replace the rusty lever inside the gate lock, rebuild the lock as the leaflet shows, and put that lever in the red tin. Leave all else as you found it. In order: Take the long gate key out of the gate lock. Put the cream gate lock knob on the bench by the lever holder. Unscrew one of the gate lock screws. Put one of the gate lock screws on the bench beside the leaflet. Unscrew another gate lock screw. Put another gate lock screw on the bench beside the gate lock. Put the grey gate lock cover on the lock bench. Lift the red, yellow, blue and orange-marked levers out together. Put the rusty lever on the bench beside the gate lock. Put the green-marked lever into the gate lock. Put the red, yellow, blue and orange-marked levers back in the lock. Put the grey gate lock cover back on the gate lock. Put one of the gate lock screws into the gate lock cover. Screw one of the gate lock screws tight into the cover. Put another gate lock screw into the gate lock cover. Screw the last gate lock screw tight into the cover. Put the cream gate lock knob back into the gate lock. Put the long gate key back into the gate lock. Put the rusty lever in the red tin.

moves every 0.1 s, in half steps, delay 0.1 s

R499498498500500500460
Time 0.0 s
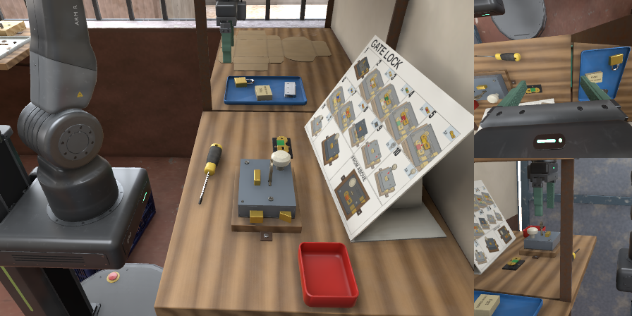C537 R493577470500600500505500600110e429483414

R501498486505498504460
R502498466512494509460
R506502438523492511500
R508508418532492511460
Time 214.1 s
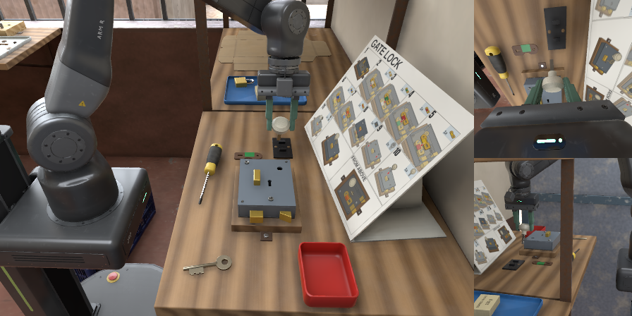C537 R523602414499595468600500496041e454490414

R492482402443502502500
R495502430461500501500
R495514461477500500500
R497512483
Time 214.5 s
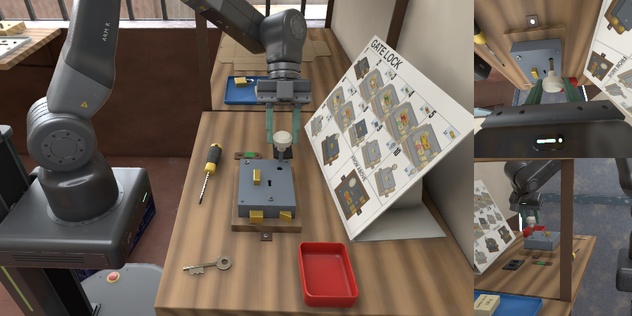C537 R522602399497581441600500495041e458493416

R497504495
hold
hold
hold
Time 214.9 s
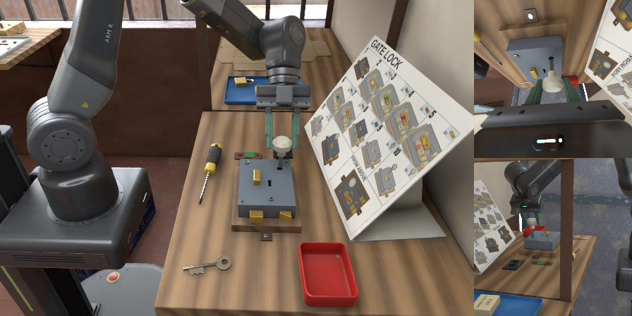C537 R522603398497580440600500495041e459493416

R499500498
R499502498
R497506499
R497508499
R497508499
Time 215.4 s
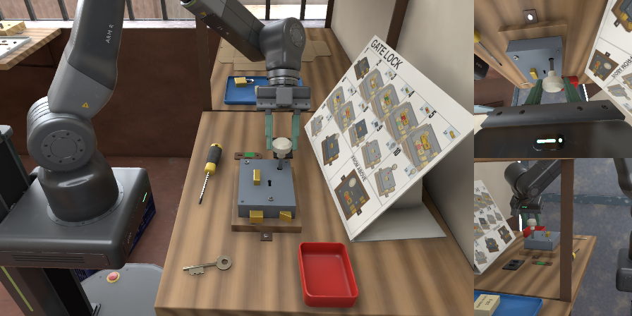C537 R522604398497580440600500495041e460494417

R499508498
R499508498500498500500
R497508499
R497508499
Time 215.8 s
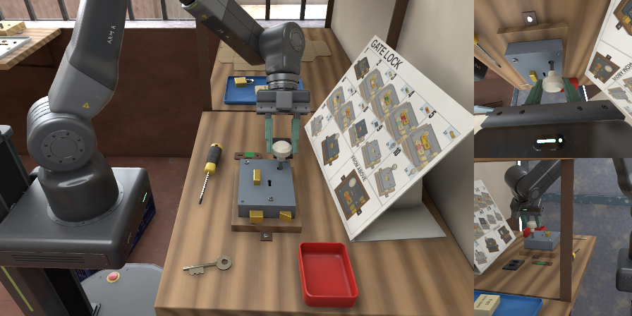C537 R522606398498580440600500496041e461495417

R497508499
R499508498
R500508500
R497508499
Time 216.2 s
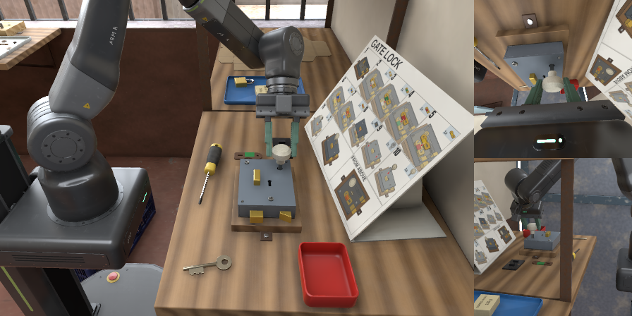C537 R522608398497580440600500496041e462495418

R497508499
R497508499
R499508498
R499508498
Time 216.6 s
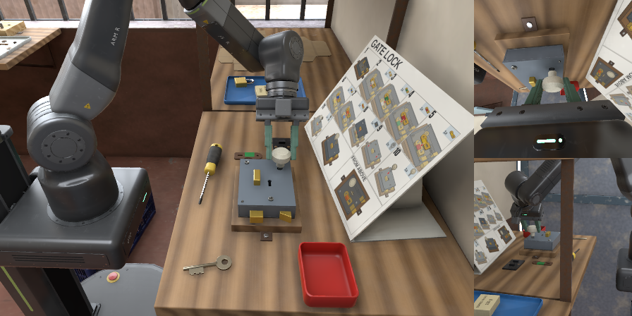C537 R522610398498580440600500496041e463496419

R497508499
R497506499
R497504499
hold
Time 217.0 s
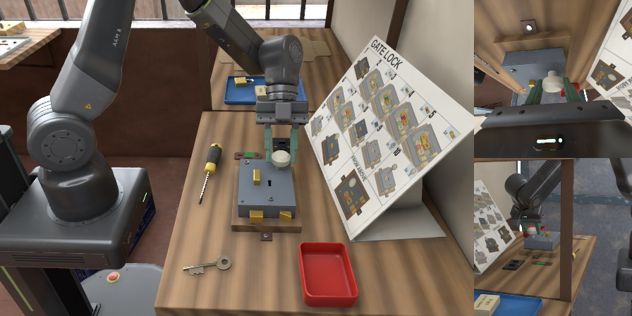C537 R522612398498580440600500496041e464497419

hold
R499498498
hold
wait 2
R497498499500500500515
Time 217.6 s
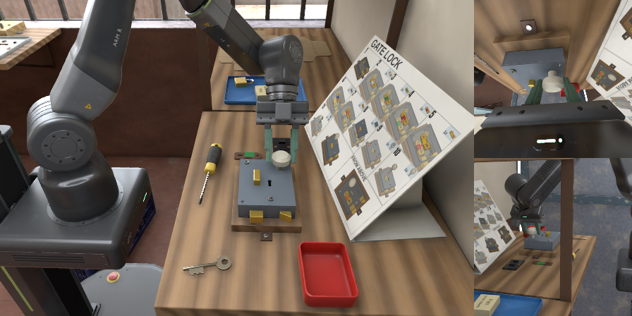C537 R522612398498580440600500496041e464497419

hold
hold
hold
hold
hold
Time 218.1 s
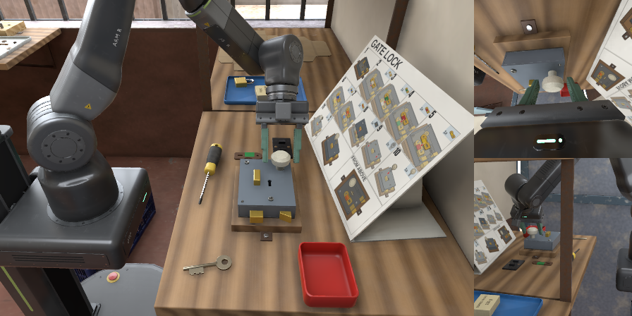C537 R522612398497580440600500496056e464497419

R498496501
R499484510
R498472520
R498464524
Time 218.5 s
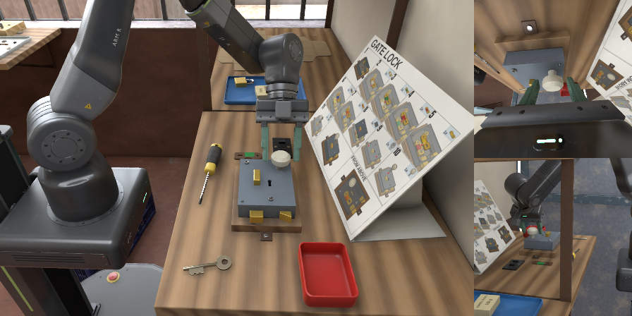C537 R522610400498580440600500496056e462496419

R497462518502498503486
R493458500508494516500
R486462473517486532500
R476480442528476546500
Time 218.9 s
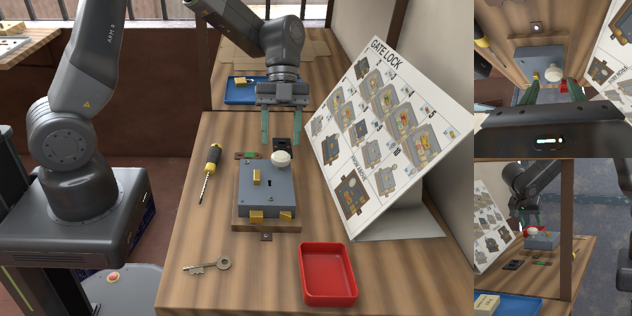C537 R521601402493582443600509500056e458493416

R471494422539468556500
R468506414544464557500
R467514412549462554500
R467520412555462551500
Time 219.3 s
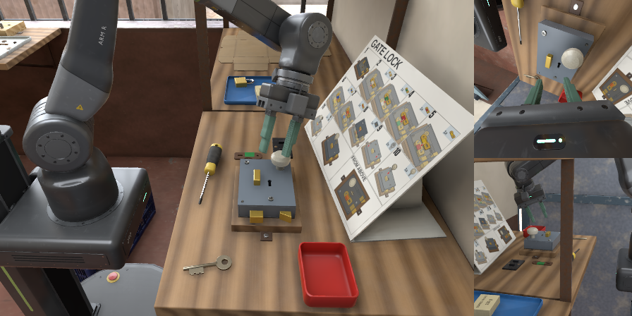C537 R515601385469588465585543532042e462493403

R467524412558462544500
R467528412560464541500
R466530413563466534500
R465536416564468529500
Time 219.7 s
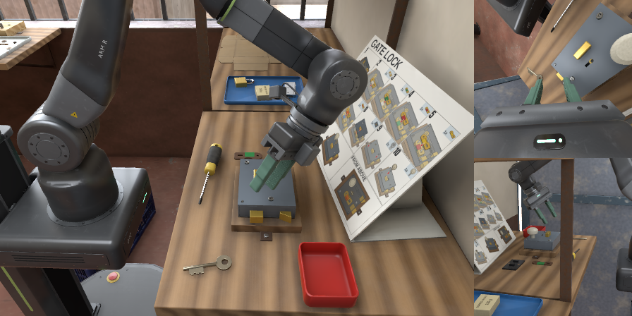C537 R508607366445583493555542572042e474499387

R464540421564470524500
R464548430561476519500
R467550445549482512500
R474542469530488507500
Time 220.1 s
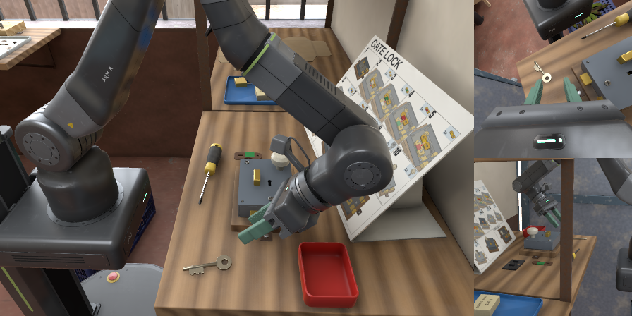C537 R501617349432571518534509594042e485512370

R483530487514494503500
R492514498
R496502500
hold
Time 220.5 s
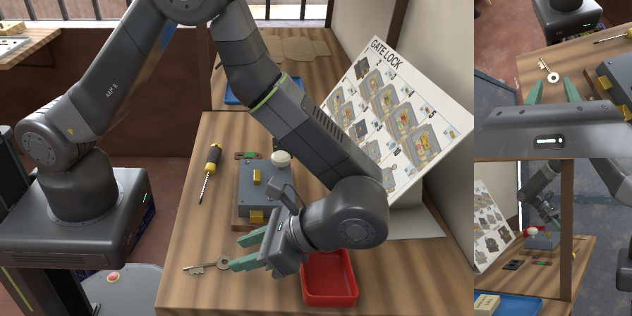C537 R498622346429567523530499595042e487515367

hold
R499498503
hold
R499498505
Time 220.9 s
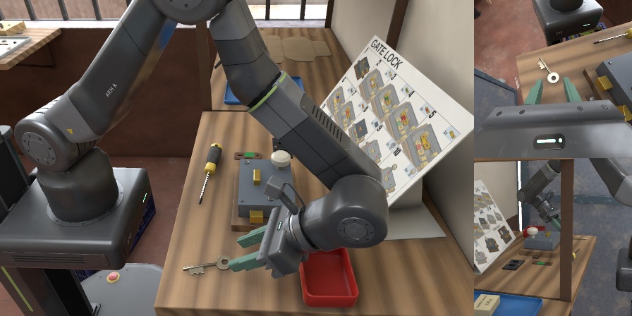C537 R498622346429567523530500595042e487515368

R499498505
hold
hold
R490506504500504500500
R480514505500510500500
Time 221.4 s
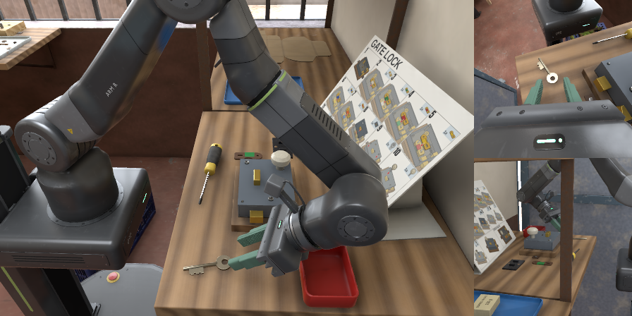C537 R498622347429567523530500595042e487515368

R474520507
R473524509
R476522510
R479518508
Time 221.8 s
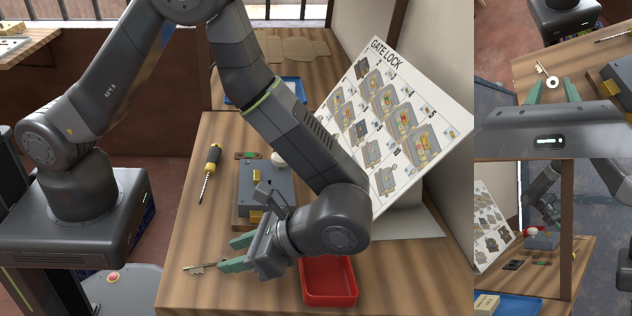C537 R492627348430567526534500594042e487515367

R487510506
hold
hold
R498498501500500500460
R498498501500500500460
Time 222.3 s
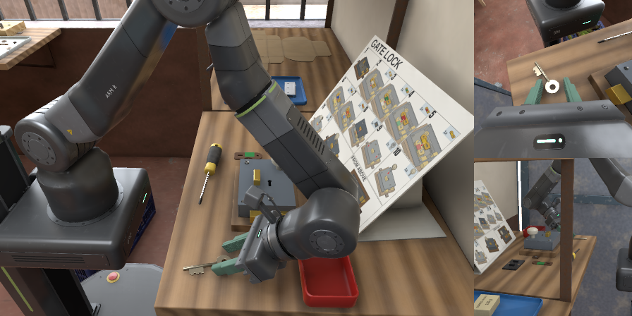C537 R490629349430567526534500594042e487515367

R498500501499500498460
R498500501499500498462
R498500501500500500500
hold
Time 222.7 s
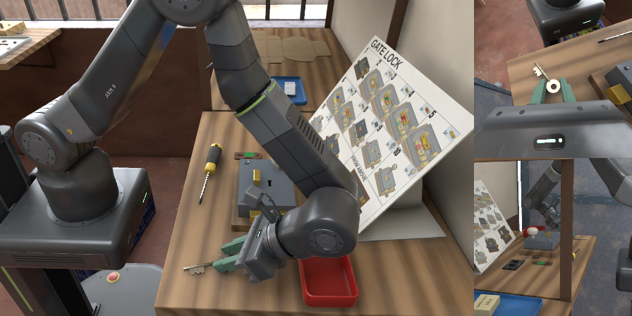C537 R490629349430567525534500594029e487515367

hold
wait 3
R498494501
R499484503501500497500
R505458516502504485500
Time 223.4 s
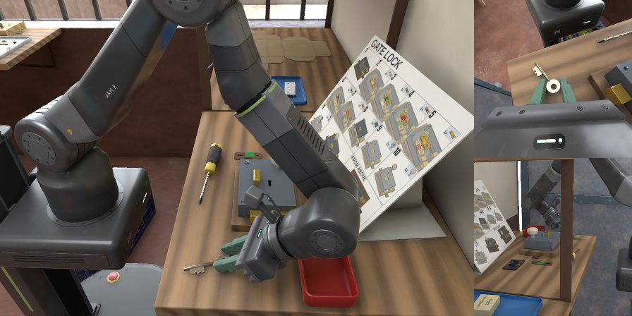C537 R491628349430567526534500594029e486514367

R513434532506508471500
R521424550509510453500
R531426563511514437500
R537428571510516428500
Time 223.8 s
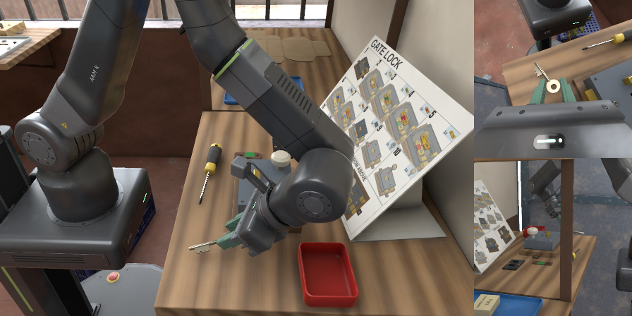C537 R495615357453582533538485591029e466496374

R540430574510514424500
R543434574508514420500
R545440573505516420500
R545448573502516419500
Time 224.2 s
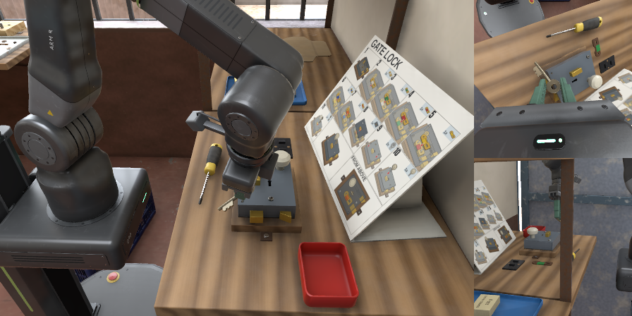C537 R504600373510591540531459586029e435482386

R543458570499516421500
R534480559498514431500
R526500547498512443500
R520518530496510463500
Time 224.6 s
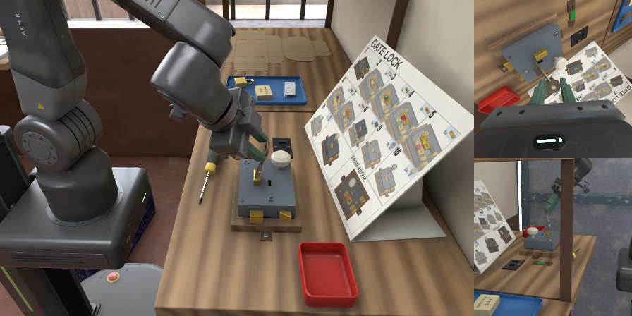C537 R512593387561571535513447584029e421480391

R511532514497506480500
R504528507
hold
hold
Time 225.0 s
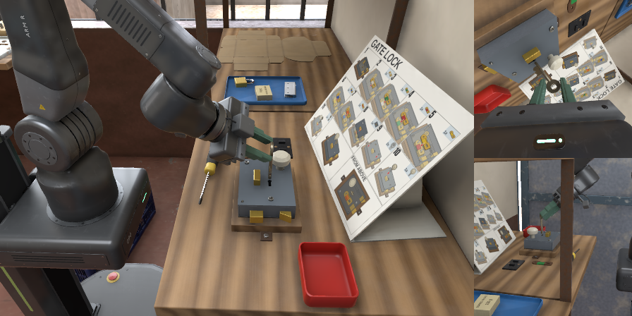C537 R515598390571563532510447584029e426481389

hold
hold
R500500500
R499502498
hold
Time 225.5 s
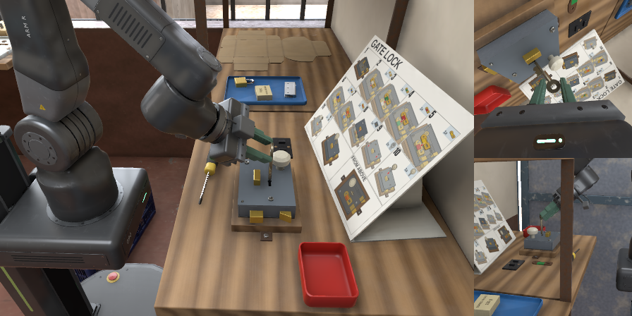C537 R514599390571563532509447584029e427481389

R499500498
hold
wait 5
R500502500502500499500
R500504500
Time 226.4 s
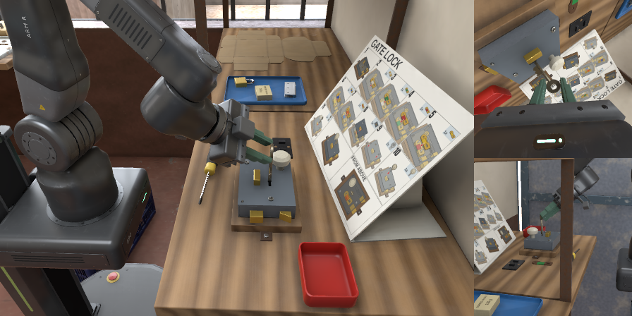C537 R514599390571563532509447584029e427481388

R500508500
R498510501
R498510501
R500508500
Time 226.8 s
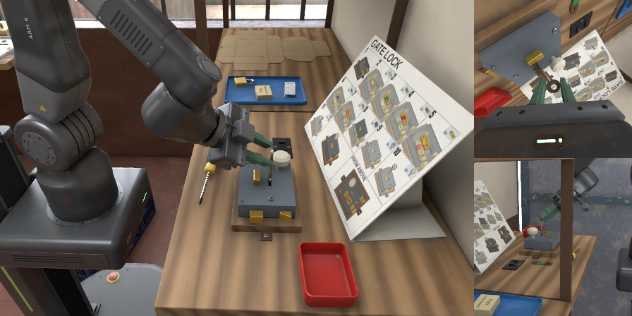C537 R514601390571563532509446584029e430481387

R500508500
R498508501
R498510501
R498510501
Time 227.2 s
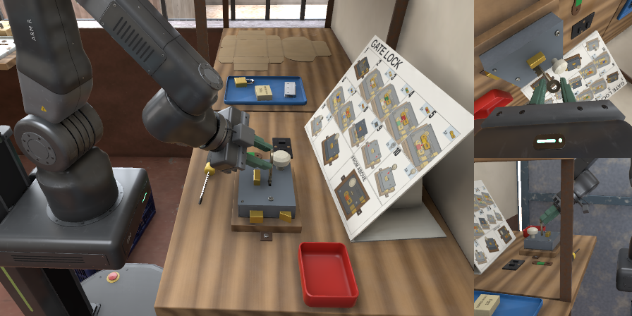C537 R514603390571563532509446584028e433482386

R500510500
R500510500
R498508501
R498508501
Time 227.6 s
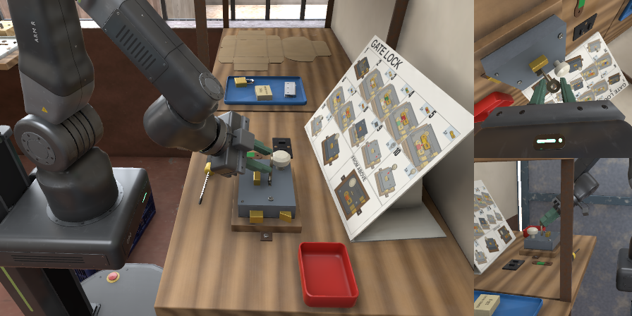C537 R515605390571563532509446584028e436483385

R500510500
R500510500
R500508500
R498506501
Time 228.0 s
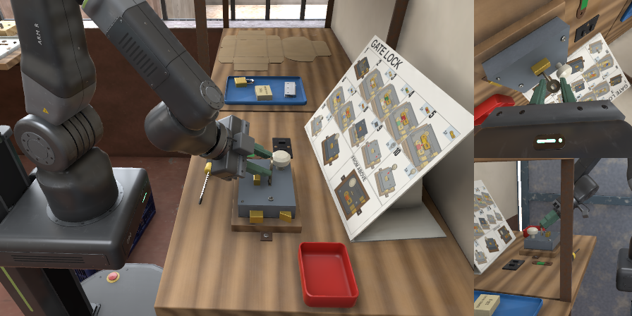C537 R515607390571563532509446584028e439484383

R498506501
hold
hold
R500502500500500500514
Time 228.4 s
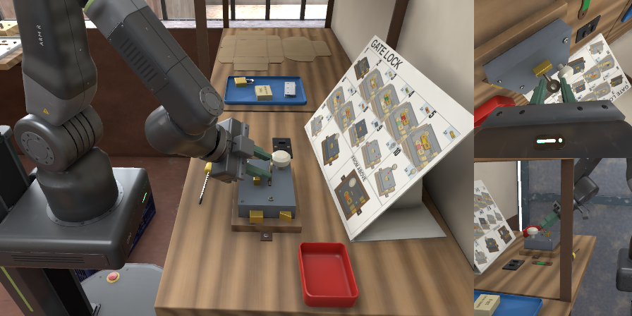C537 R515608390571562532509446584028e440484383

hold
hold
hold
R496496500
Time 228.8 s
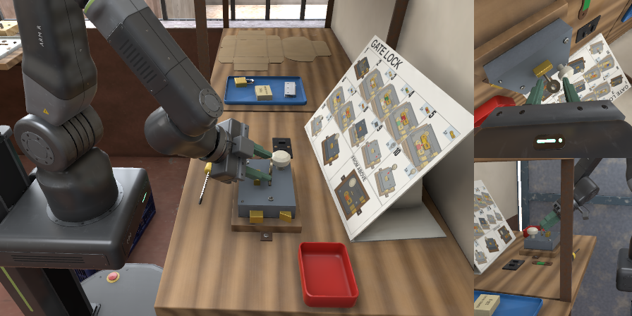C537 R515609390571562532509446584042e440484382

R479480492
R461468486498496501493
R460472499488482500500
R468488517478464499500
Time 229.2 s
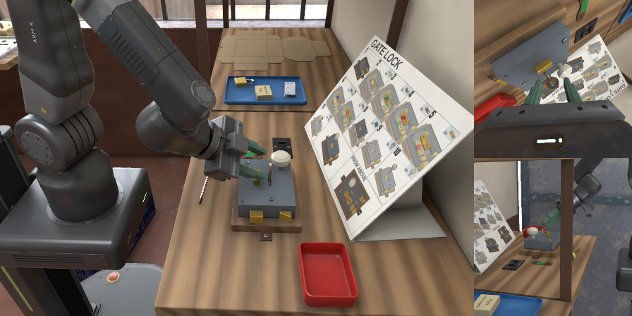C537 R509604388570563533507448585042e430481386

R476502533469446500500
R479508543463434497500
R480512545462430495500
R480514545464428494500
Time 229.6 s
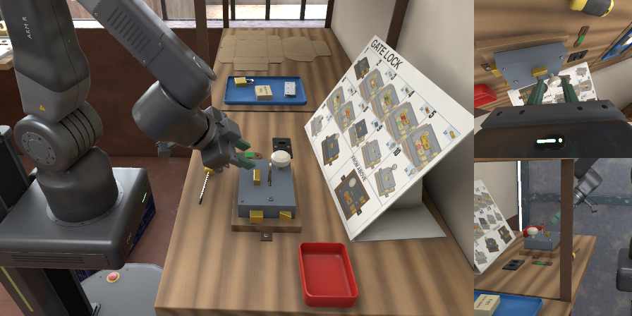C537 R504604396554571544467470589035e428481389

R481516542465426493500
R483516538466426490500
R484518535468428489500
R486518534469426491500
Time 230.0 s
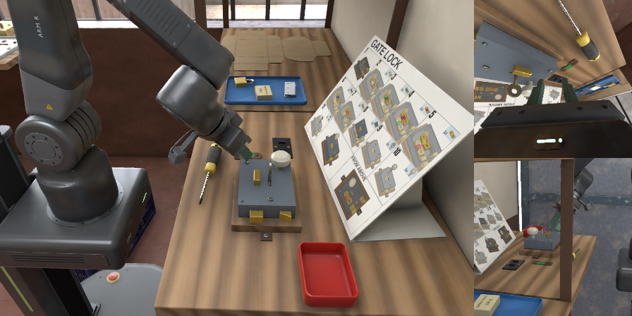C537 R500608405533582548422495562035e432482392

R488518533470426490500
R491518531472426489500
R493518530474424488500
R494518529474424488500
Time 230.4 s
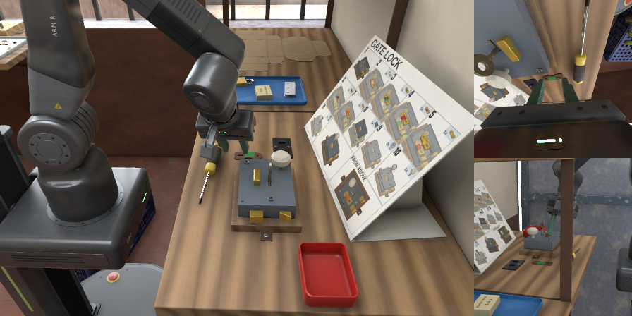C537 R498612412513590541401511508035e437483396

R494518529477424489500
R497518530477424489500
R501520528477424489500
R502520529479424489500
